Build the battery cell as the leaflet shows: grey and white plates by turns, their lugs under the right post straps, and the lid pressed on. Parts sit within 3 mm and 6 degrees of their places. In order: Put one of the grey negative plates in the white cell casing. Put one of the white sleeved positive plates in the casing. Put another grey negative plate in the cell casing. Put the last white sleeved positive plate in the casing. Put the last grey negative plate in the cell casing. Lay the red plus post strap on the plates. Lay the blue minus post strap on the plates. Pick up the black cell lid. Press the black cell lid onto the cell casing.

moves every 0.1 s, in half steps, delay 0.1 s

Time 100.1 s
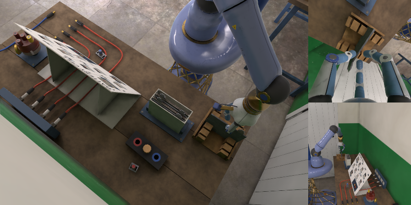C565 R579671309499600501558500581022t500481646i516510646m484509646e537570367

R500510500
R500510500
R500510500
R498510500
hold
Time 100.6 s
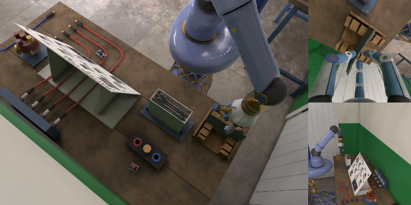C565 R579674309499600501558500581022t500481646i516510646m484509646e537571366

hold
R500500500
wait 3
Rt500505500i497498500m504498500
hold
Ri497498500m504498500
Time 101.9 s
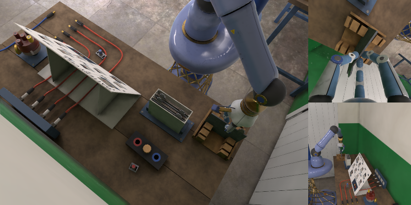C565 R579674309499600500558500581008t500489647i511507647m490506647e537571366

Ri495497500
Ri495497500
Rt500502499i498499499m502499499
Rt500509496i490493493m512493494
Rt500517491i481488485m521488486
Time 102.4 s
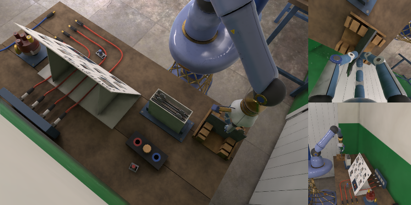C565 R579674309499600501558500581005t500487647i506505647m491505647e537571366

Rt500522487i476485479m525485480
hold
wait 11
R500496502
hold
hold
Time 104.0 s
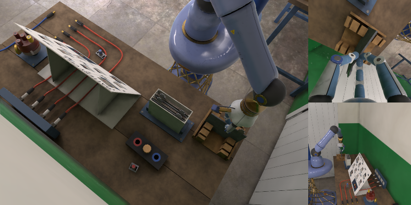C565 R579675309499600501558500581000t500489646i505504645m494504645e537571366

hold
R500494500
R498490500
R498486500
R498480500
R500472500
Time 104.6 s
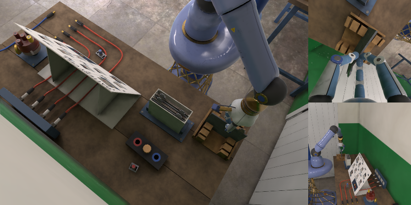C565 R579673309499600500558500581000t500489646i505504645m494504645e537571367

R502466500
R502462500
R502458500
R502450502
R500442502
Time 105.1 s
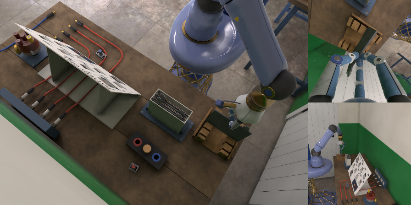C565 R579664309499600500558500581000t500489646i505504645m494504645e538568371

R500436502
R502432500
R500428500e501488518
R498428500
R498436500
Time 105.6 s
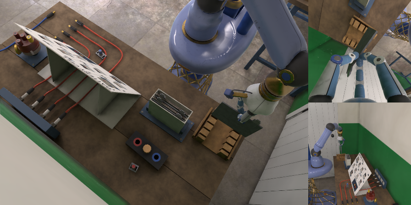C565 R579647309499600500558500581000t500489646i505504645m494504645e539563377

R500450500
R493470503
R481486508
R470490512
R460490516
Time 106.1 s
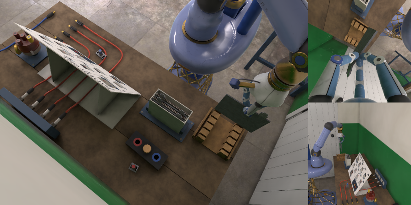C565 R577637310499600500558500581000t500489646i505504645m494504645e540561381

R453492519
R447494522
R443496523
R443498523
R443500523
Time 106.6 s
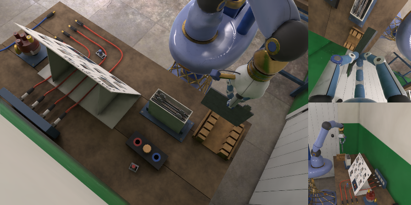C565 R565635315499600500558500581000t500490646i505504645m494504645e537557390

R443500523500500502500
R443498523
R445496521
R445498521
R445498523
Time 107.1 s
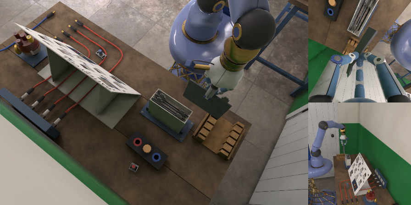C565 R550635321499600500558501581000t500490646i505504645m494504645e537555399

R445498523
R445498523
R451502520
R458506516498500500500
R468508512
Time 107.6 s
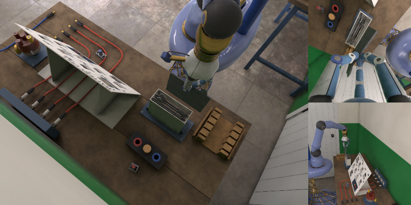C565 R535636327499600500558501581000t500490646i505504645m494504645e536554406

R479506508
R491502504
hold
R500498502500500502500
hold
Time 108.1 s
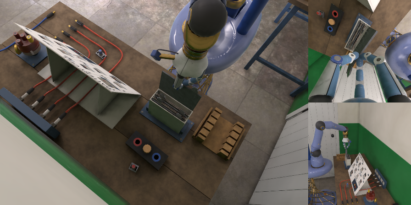C565 R530638329499600499558501581000t500490646i505504645m494504645e536554408

R500498500
hold
hold
hold
hold
R500500500
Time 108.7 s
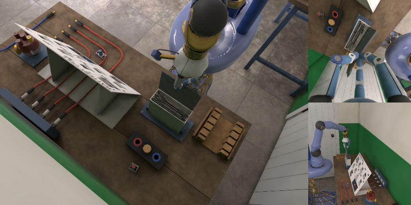C565 R530638329498600499558502581000t500490646i505504645m494504645e536554407

R498502500
R496504501498500500500
R496504501496498501500
R498506500
R500508502
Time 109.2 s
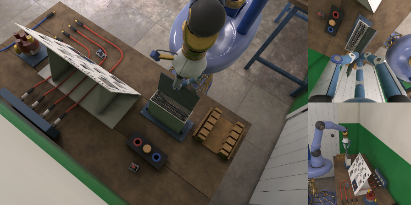C565 R530639329498600498558503582000t500490646i505504645m494504645e536554408

R500510500
R500508500
R498510500
R498510502
R500510502
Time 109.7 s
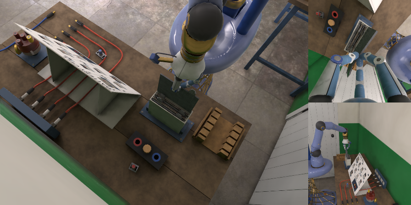C565 R529642329498600498557503582000t500490646i505504645m494504645e535554407

R500508500
R500508498
R500508500
R500510500
R500508500
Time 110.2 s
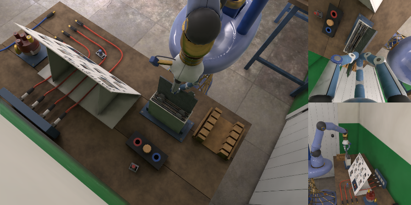C565 R530645329498600498557503582000t500490646i505504645m494504645e533555407

R500508500
R502508500
R502508500
R500510500
R498510502
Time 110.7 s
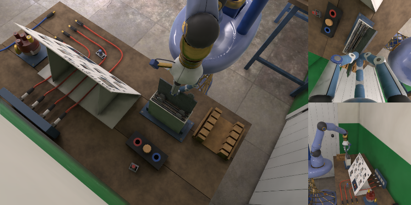C565 R530648329498600498557503582000t500490646i505504645m494504645e532555406

R500508502
R502508500
R502510500
R500510500
R500510502
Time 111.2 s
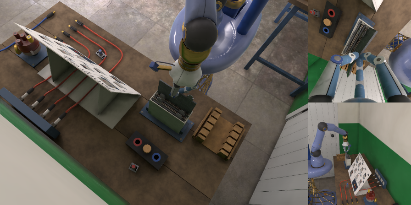C565 R530651329498600498557503582000t500490646i505504645m494504645e531556405

R498510502
R498508500
R500508500
R500508500
R500510500
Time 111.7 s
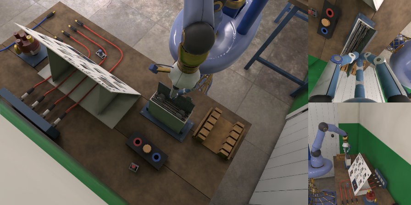C565 R530654329498600498557503582000t500490646i505504645m494504645e530557404

R498510500
R498510500
R500508500
R500508500
R500508500
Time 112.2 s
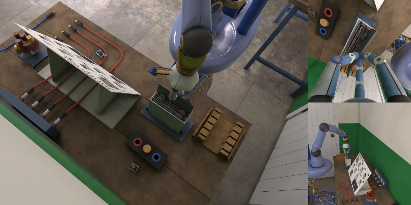C565 R529657329498600498557503582000t500490646i505504645m494504645e528558403

R500510500
R500510500
R500508500
R500508502
R500510502
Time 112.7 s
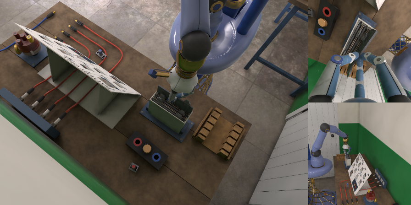C565 R529660329498600498557503582000t500489646i505504645m494504645e527558401

R500510500
R500510500
R500510500
R500510500
R500508500
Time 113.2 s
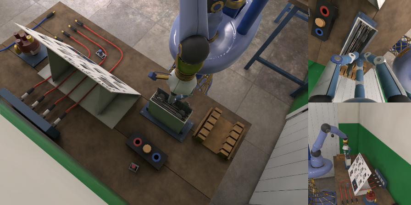C565 R530664329498600498557503582000t500489646i505504645m494504645e525559400

R500508502
R500510502
R498508500
hold
hold
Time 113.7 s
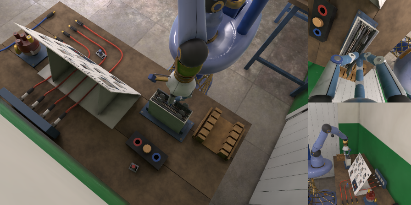C565 R529667329498600498557503582000t500490646i504504645m494504645e524560399

hold
hold
hold
R500500500t500511495i488492492m513493492
Rt500501500i499500500m501500500
Rt500499500i501500500m499500500
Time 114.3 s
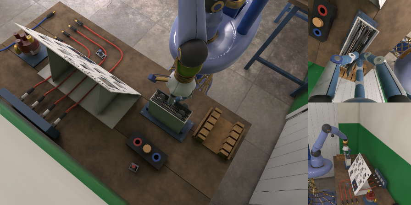C565 R530667329498600498557503582000t500489647i505504646m494504645e524560399

Rt500499499i501501499m499501499
Rt500499499i501500499m499500499
Rt500493500i508505500m493504500
Rt500488501i513507501m488507501
Rt500490500
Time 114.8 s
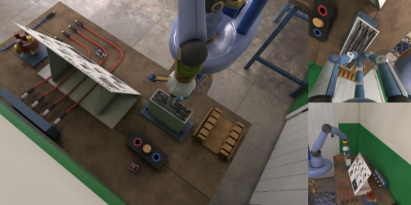C565 R529667329498600498557503582011t500484646i510506646m489506645e524560399

Ri508504501
Rm496502501
Ri502501500
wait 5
R500494500
R500486500
